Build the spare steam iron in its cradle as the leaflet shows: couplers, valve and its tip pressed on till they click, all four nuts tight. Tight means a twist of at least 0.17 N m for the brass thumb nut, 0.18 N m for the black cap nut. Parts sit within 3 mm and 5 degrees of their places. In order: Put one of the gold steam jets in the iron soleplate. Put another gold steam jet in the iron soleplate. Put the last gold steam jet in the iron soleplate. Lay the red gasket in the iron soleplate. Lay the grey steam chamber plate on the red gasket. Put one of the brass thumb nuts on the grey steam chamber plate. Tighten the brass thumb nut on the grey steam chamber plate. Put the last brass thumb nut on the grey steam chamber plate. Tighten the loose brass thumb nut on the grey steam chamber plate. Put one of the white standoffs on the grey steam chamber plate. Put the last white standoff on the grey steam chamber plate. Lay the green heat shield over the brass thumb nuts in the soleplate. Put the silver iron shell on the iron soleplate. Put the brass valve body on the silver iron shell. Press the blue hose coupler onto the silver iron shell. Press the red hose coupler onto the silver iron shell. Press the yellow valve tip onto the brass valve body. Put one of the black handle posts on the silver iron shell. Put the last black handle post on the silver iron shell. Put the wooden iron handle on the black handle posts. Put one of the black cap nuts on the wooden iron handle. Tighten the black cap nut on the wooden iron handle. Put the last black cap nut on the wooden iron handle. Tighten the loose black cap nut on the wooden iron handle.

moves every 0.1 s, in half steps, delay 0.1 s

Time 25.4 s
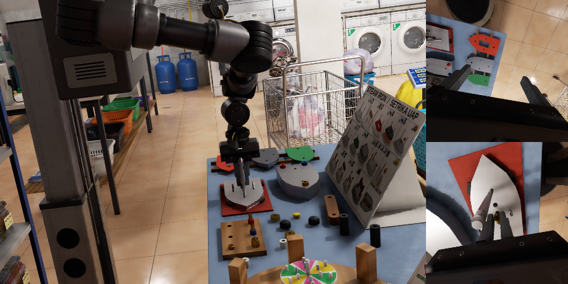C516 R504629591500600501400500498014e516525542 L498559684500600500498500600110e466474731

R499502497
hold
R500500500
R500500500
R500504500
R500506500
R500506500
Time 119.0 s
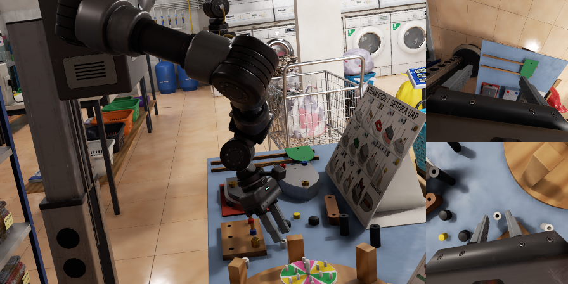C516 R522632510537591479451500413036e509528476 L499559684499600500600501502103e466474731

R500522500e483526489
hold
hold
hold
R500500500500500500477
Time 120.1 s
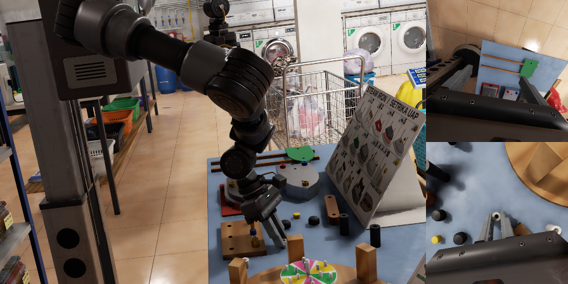C516 R522636511537591479451500413016e506533475 L499559684499600500600501502103e466474731

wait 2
R500484500
R498462499500498500500
R499434506500494500500
R499418520500488500500
R498418535498478499500
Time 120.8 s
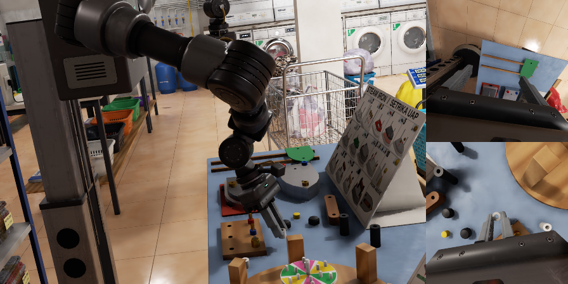C516 R522627511537591481453500411016e507529474 L499559684499600500600501502103e466474731

R496432546498470499500
R495448554499464502500
R493456557499460502500e520470526
R489458560500458500500e519472528
R489460560500458500500e518474525
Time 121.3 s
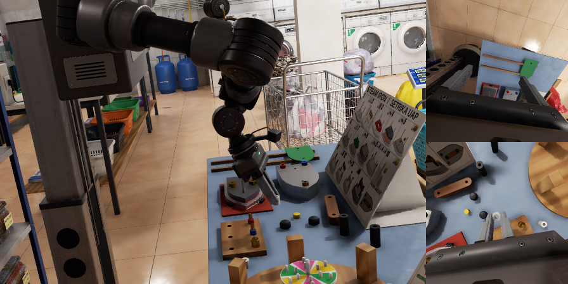C516 R520612523541591491480499402016e512520478 L499559684499600500600501502103e466474731

R489462560500460500500
R488462557500460500500e517468523
R488462557500458500500e519456524
R489462555500458500500e515460519
R489466560502458501500e509474514
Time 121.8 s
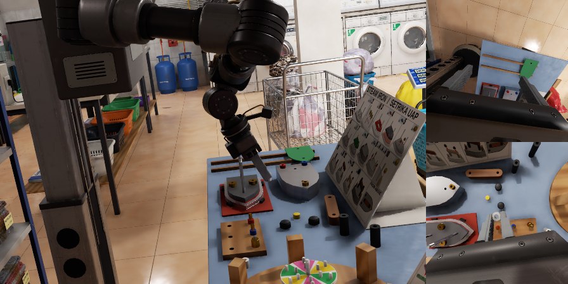C516 R518602538542590506516499401016e517512485 L499559684499600500600501502103e466474731

R488470562502460501500e505486512
R489476564500460500500
R486482565500458500500e501508512
R485490567500458500500e500522509
R487492568502458501500e497518510
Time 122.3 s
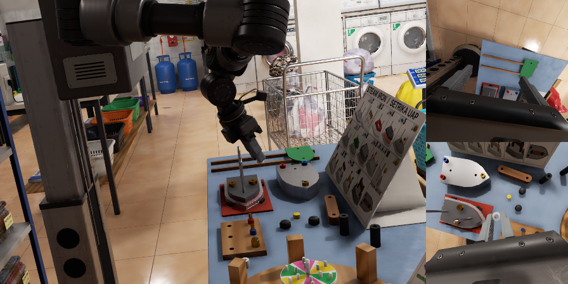C516 R515596553537591520549499413016e519509490 L499559684499600500600501502103e466474731

R486496570502460501500e502516517
R485500571502458501500
R483500570500458500500
R483500570500458500500
R482500569500460500500
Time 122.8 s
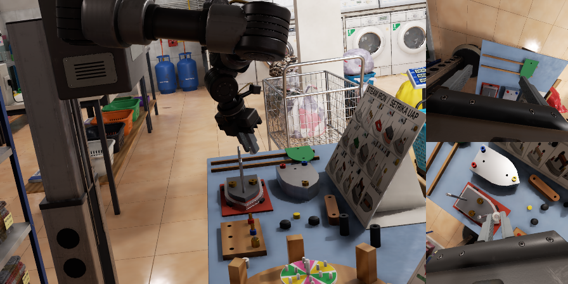C516 R512596571528591532576499435016e520513494 L499559684499600500600501502103e466474731

R483500570502460501500
R483500570502458501500
R483502570502458501500
R483502568501458498500
R484500566501460498500
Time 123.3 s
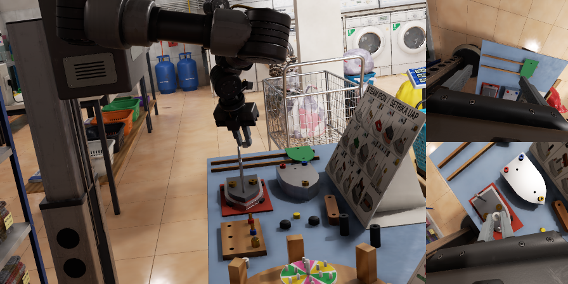C516 R508596588514591539594500465016e521516504 L499559684499600500600501502103e466474731

R484498566500460500500e505498550
R485500560500462500500e505490550
R486502549500468500500e503494542
R489506537502474501500
R492514523502484501500
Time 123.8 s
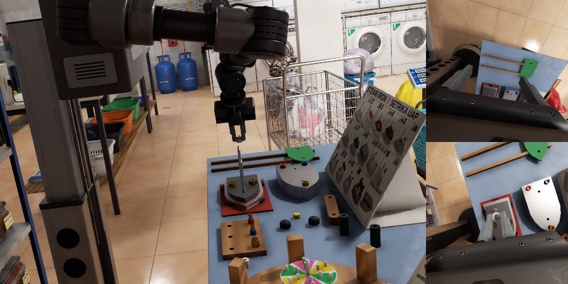C516 R504596602502591542600500496016e522516516 L499559684499600500600501502103e466474731

R496520512
R498514504
R500506500
hold
hold
R498502499500500500490
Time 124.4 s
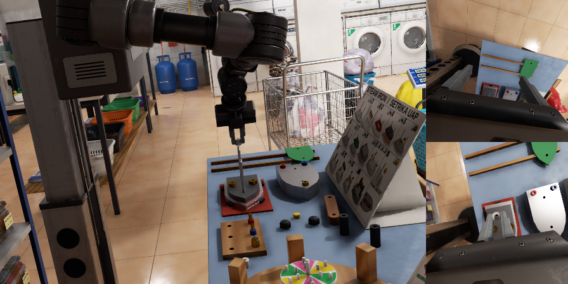C516 R504599605500590543600500501016e521519518 L499559684499600500600501502103e466474731

R497506501
R497508501
R499508502
R499510502
R500510500
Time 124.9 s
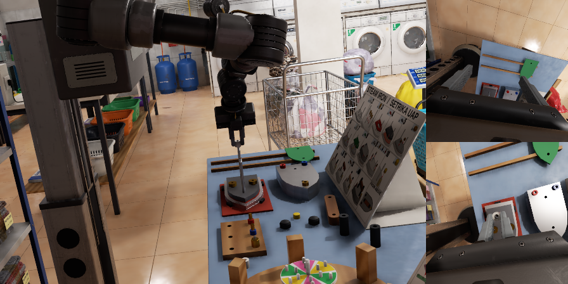C516 R503601605500590543600500501016e521520519 L499559684499600500600501502103e466474731

R500508500
R500504500
hold
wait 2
R500518500
R499538497
